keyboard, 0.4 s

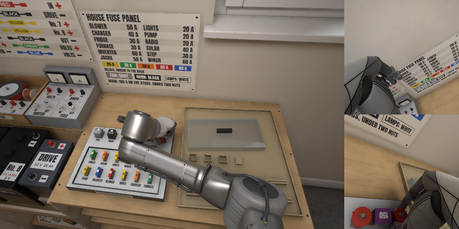R -56 654 439, -2 100 0, 64 1 77, 11, tips 16 32 134, 17 73 135, 7 47 73, -11 43 64. L -248 92 437, 0 100 0, -2 0 -100, 104, tips 9 10 133, 25 -112 135, 7 -113 135, -11 -113 131. Base. Camera 711, -2 76 65, 100 3 0

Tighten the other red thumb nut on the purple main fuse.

R> z3 thumb 0 -1 0 index 0 3 0 L> d1
